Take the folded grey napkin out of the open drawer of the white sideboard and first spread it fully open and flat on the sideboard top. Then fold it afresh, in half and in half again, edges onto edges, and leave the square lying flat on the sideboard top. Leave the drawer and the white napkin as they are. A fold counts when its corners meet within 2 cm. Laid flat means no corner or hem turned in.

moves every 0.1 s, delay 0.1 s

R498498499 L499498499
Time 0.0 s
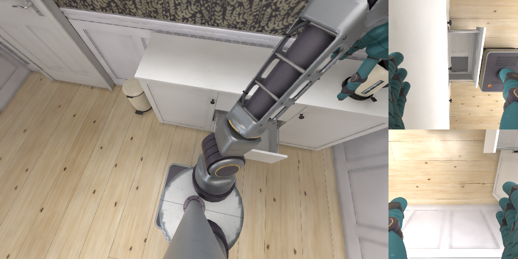C568 R683637229500600500519500598202t500381732i537616735m500616735r463616735e579539188 L664640378500600500481500402202t500620732i537383734m500383734r463383734e566530327

Li500497499r500497499
Li500483493r500483493
R499499499 L498498499i500472487r500472487
Li500463478r500463478
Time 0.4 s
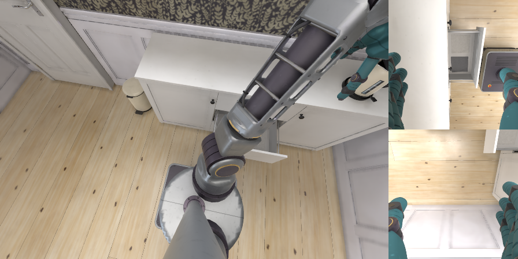C568 R683637229500600500519500598202t500381732i537616735m500616735r463616735e579538188 L664640378500600500481500402202t500620732i537373731m500383734r463373731e566530327

hold
Li500480485r500480485
hold
hold
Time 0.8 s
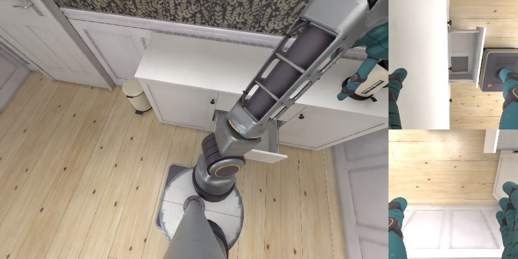C568 R683638229500600500519500598202t500381732i537616735m500616735r463616735e579539189 L664640378500600500481500402202t500620732i537339709m500383734r463339709e566530327

L497499498t500499500m500501500
L490504496500504500500t500494500m500506500
L481511494501508501500t500489500m500512500
L469519492502512502500t500489500m500512500
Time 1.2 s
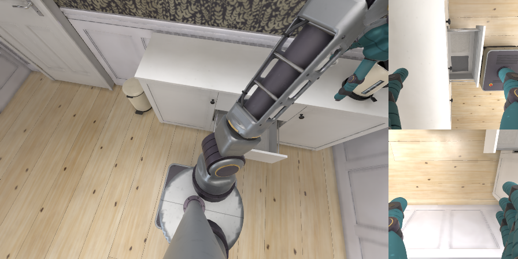C568 R683638229500600500519500598202t500381732i537616735m500616735r463616735e579539189 L661642377499600500477500403200t500616732i537336707m500388735r463336707e565530327

L461524489502515502500t500490500m500511500
L457527487501517502500t500493500m500511500
L457527487501517503500t500494500m500511500
L457527487501516504500t500494500m500511500
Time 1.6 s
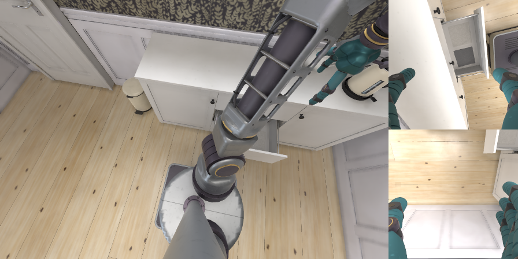C568 R683637229500600500519500598202t500381732i537616735m500616735r463616735e579539189 L645654373497600503454502411172t500604733i537336706m500403735r463336707e555526327

L458528487501516504500t500493499m500511500
R499498499 L459529488501516504500t500492499m500511500
L461530489501516504500t500492499m500511500
L464532490501516504500t500491500m500512500
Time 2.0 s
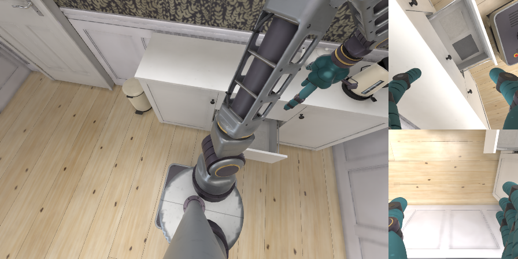C568 R683637229500600500519500598202t500381732i537616735m500616735r463616735e579539189 L628668368494600507433501426150t500595732i537336706m500417735r463336707e545523326

L466534491501516503500t500491500m500512500
L468537492501516503500t500491500m500512500
L470539492502515503500t500490500m500512500
L473543493502513503500t500490500m500512500
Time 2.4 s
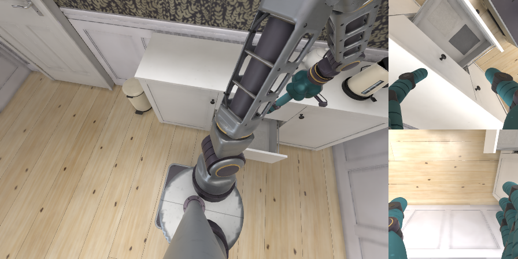C568 R684637229500600500519500598202t500381732i537616735m500616735r463616735e579539189 L614684364492599511416499445125t500585732i537336706m500432735r463336707e543523327

L476545494501511502500t500490500m500512500
L479547495501511502500t500490500m500512500
L482549496501511501500t500490500m500512500
L485550497501510501500t500490500m500512500
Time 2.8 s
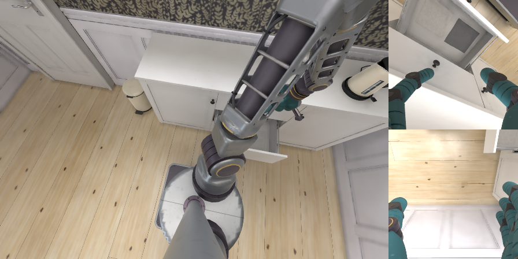C568 R684637229500600500519500598202t500381732i537616735m500616735r463616735e579539189 L605705362490598514408496462100t500574732i537336706m500446735r463336707e553526329

L487550498501510501500t500488500m500505500
L489550499502511501500t500488500m500505500
L489549499502510500500t500488500m500503500e557531499
L492539499502508500500t500488500
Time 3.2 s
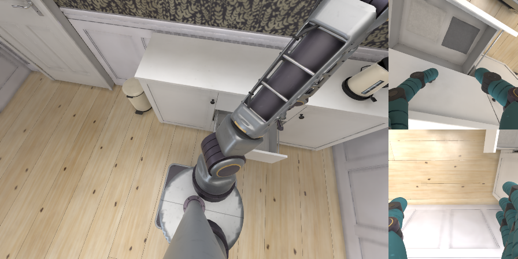C568 R683637229500600500519500598202t500381732i537616735m500616735r463616735e579539189 L600728362490598517403494477078t500561732i537336706m500455735r463336707e574535331

L495527499501507500500t500488500
L497521500501506500500t500499500m500502500
L496522500501505500500t500496499i500503502m500510498r500503502
L496523501501504500500t500496500i500501500m500501500r500501500
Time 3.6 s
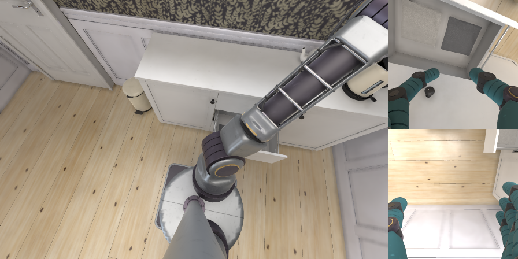C568 R683637229500600500519500598202t500381732i537616735m500616735r463616735e579539189 L597742362491598518401493487066t500552732i537336707m500458735r463336707e592546328

L498521502502503500500i500499499m500498500r500499499
L499520502502502500500t500495500e551540455
R498498499 L499520503502502500500e538538471
L498526504502502500500e533541482
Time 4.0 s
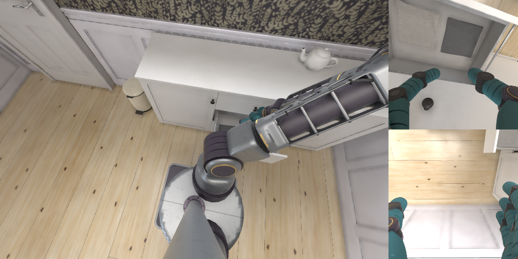C568 R683638229500600500519500598202t500381732i537616735m500616735r463616735e579539189 L596752363491598519401493491060t500547732i537335706m500458734r463335706e613561312

R498498500 L498537505t500499500e533551491
L499547506
L500552508
L501552509
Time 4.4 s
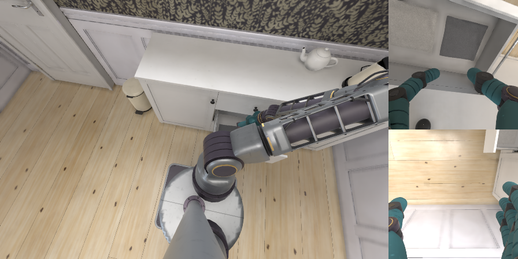C568 R683637229500600500519500598202t500381732i537616735m500616735r463616735e579539189 L596770365491598520401492492060t500546732i537335706m500458734r463335706e627581308

R498498498 L502550511
L503549514e514558508
L505548518e509555512
L507546522e503551519
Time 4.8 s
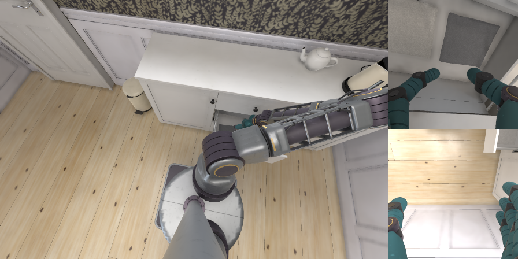C568 R683638229500600500519500598202t500381732i537616735m500616735r463616735e579539189 L597793371490597520401491492060t500545732i537336706m500458734r463336706e635606311

L508544526e498545525
L509540527e494540528
R498498500 L508532525e493534524
L506523519e494526517
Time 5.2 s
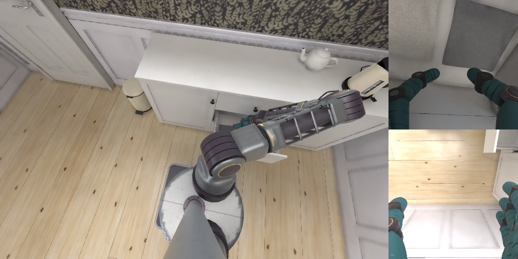C568 R683638229500600500519500598202t500381732i537616735m500616735r463616735e579538188 L601813383489597520401491492060t500545732i537336706m500458734r463336706e634625324

L504514513e497518510
L502508508e498513504
R499497498 L502502504e501508498
Le501505498
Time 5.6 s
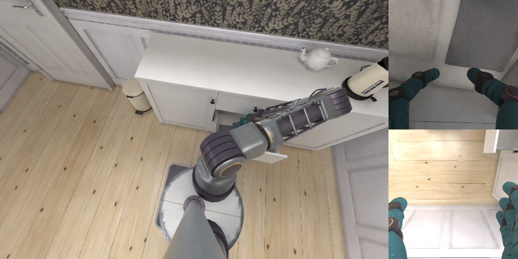C568 R683638229500600500519500598202t500381732i537616735m500616735r463616735e579539188 L603819388490597520401492492060t500545732i537336706m500458734r463336706e631632331

Le501503498
Le501501498
Le500502500
hold
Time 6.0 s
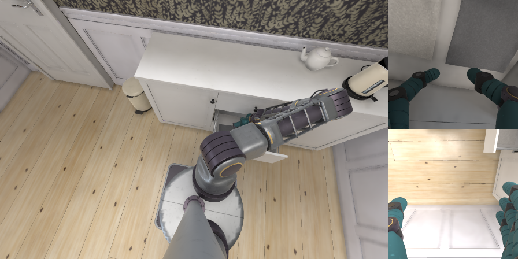C568 R683636229500600500519500598202t500381732i537616735m500616735r463616735e579538188 L603818388491597521401493492060t500545732i537336706m500458734r463336706e631631330

hold
L498500500
L497503499e499506502
L497504499e499507502
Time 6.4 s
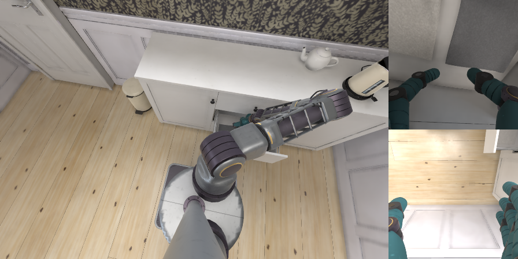C568 R683637229500600500519500598202t500381732i537616735m500616735r463616735e579539189 L602819388491597521401493492060t500545732i537336706m500458734r463336706e631632330

L498503499e500509499
L498503499e500508499
L498502500e500507499
L496503499e499508502
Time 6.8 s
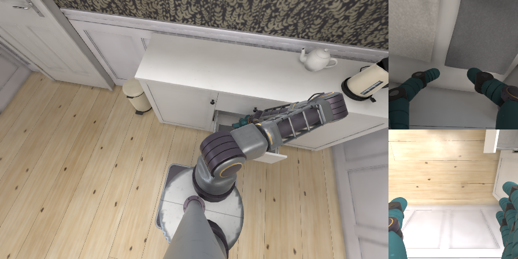C568 R683638229500600500519500598202t500381732i537616735m500616735r463616735e579539188 L602823388491597520401493492060t500545732i537336706m500458734r463336706e632636330

L498502500e500506500
L497503499e500508499
L497502499e499507501
L497503499e499507501
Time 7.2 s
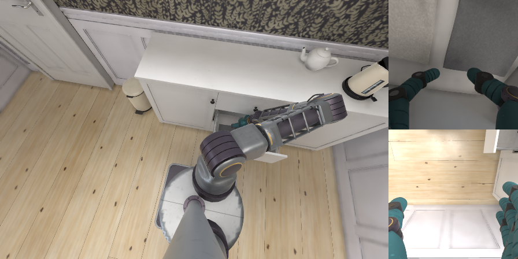C568 R683637229500600500519500598202t500381732i537616735m500616735r463616735e579539188 L601824388491597520401493492060t500545732i537336706m500458734r463336706e632638329

L498504499e499508501
L499502500e500506499
L500500500e499503502
L499501499e498504504
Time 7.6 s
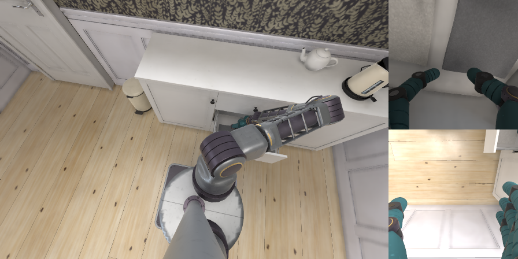C568 R683637229500600500519500598202t500381732i537616735m500616735r463616735e579538188 L600826388491597521401493492060t500545732i537336706m500458734r463336706e632640329

L499501499e499505501
L500501500e499505501
L500500500e499503502
L499501499e499503502
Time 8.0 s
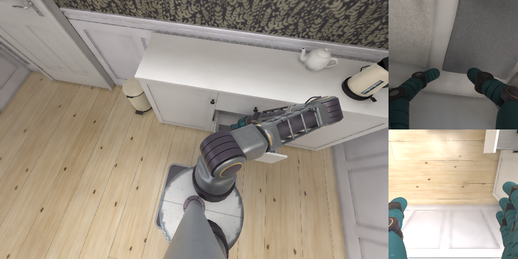C568 R683638229500600500519500598202t500381732i537616735m500616735r463616735e579538188 L600828388491597521401493492060t500545732i537336706m500458734r463336706e632642329

L499501499e499505501
Le499505501
L499501500
L499501499
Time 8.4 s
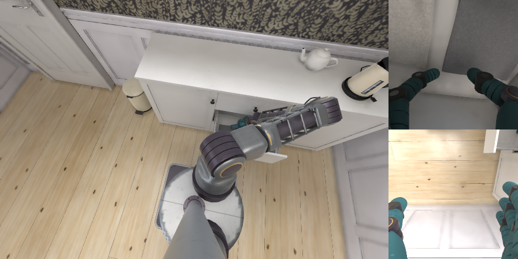C568 R683637229500600500519500598202t500381732i537616735m500616735r463616735e579538188 L600829388491597521401493492060t500545732i537336706m500458734r463336706e632643329

L499501499
L500501499
L500501500
L500501500
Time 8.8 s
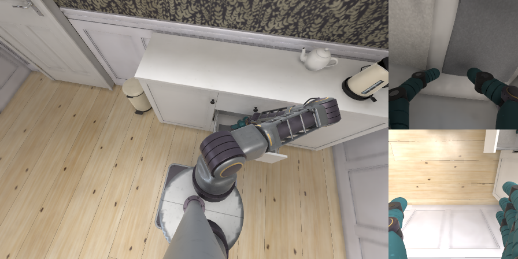C568 R683637229500600500519500598202t500381732i537616735m500616735r463616735e579539188 L600830387491597521401493492060t500545732i537336706m500458734r463336706e631644328

L499501500
L499501499
L499500499
L499500500
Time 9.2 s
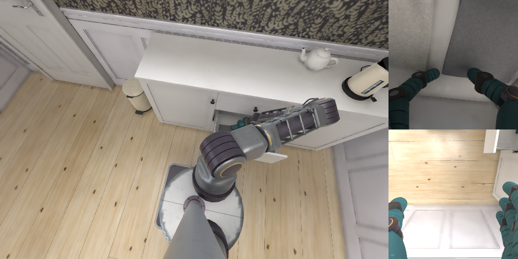C568 R683637229500600500519500598202t500381732i537616735m500616735r463616735e579539188 L600831387491597521401493492060t500545732i537336706m500458734r463336706e631645329

L499501500
L499501500
L500501499
L500501499
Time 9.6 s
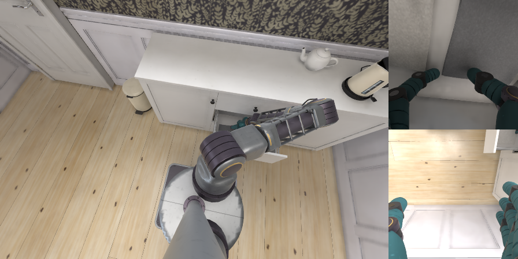C568 R683637229500600500519500598202t500381732i537616735m500616735r463616735e579539188 L600832388491597521401493492060t500545732i537336706m500458734r463336706e631646329

L499501499
L499501500
L499501500
L499501500
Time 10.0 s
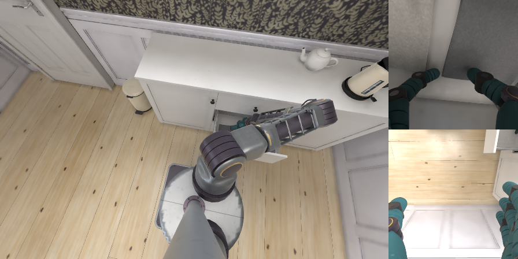C568 R683637229500600500519500598202t500381732i537616735m500616735r463616735e579539188 L600834388491597521401493492060t500545732i537336706m500458734r463336706e631647329

L499500499
L499500499
L499501499
L499498500
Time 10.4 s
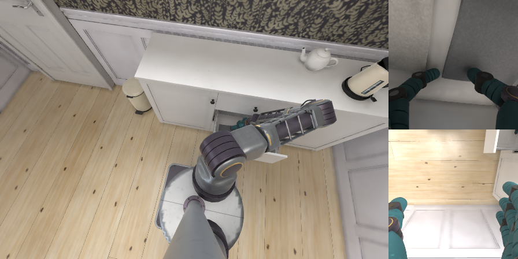C568 R683637229500600500519500598202t500381732i537616735m500616735r463616735e579539188 L600835388491597521401493492059t500545732i537336706m500458734r463336706e631648329

hold
hold
hold
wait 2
L499496502
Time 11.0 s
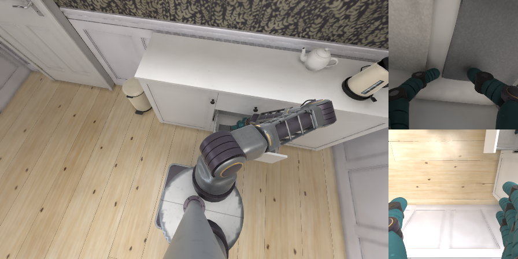C568 R683637229500600500519500598202t500381732i537616735m500616735r463616735e579539188 L600834388491597521401493492060t500545732i537336706m500458734r463336706e631648329

L499495504
L497496503
L495498500
L493498499
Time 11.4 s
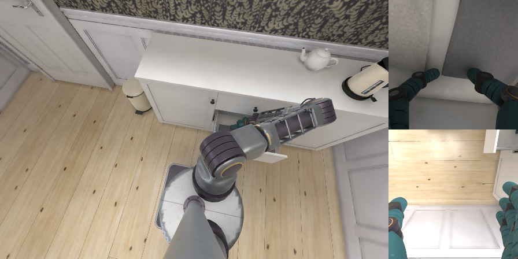C568 R683637229500600500519500598202t500381732i537616735m500616735r463616735e579539188 L600834389491597521401493493060t500545732i537336706m500457734r463336706e630647330

L492498499
L491498499
L490499499
L490498499
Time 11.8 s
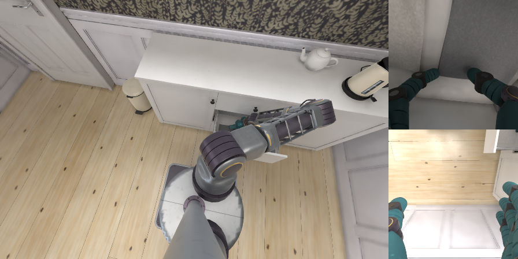C568 R683637229500600500519500598202t500381732i537616735m500616735r463616735e579539188 L597834389491597521401493492060t500545732i537336706m500457734r463336706e630649329

L490498499
L491498499
L491499499
L491499499
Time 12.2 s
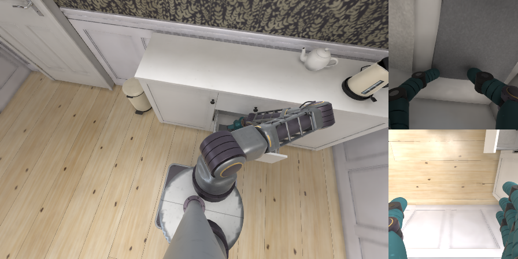C568 R683637229500600500519500598202t500381732i537616735m500616735r463616735e579539189 L593834389491597521401493492060t500545732i537336706m500457734r463336706e631651328

L490498499
L490498499
L491498499
hold
